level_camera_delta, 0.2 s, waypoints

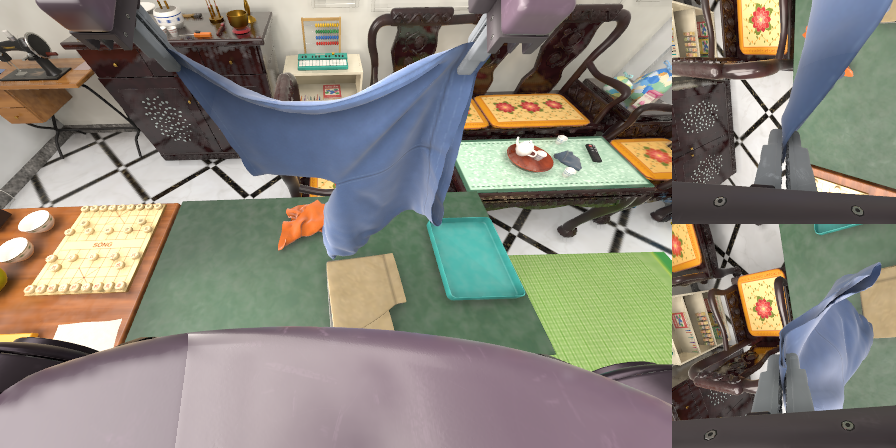R 184 143 359, 1 88 47, -4 47 -88, 3. L -239 142 371, 2 88 47, -4 47 -88, 4. Base. Head 2 58. Camera 1612, 0 85 53, 100 0 0

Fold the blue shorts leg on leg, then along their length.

R496499500500500500497 L496500500500500500503 B498526503 E500500
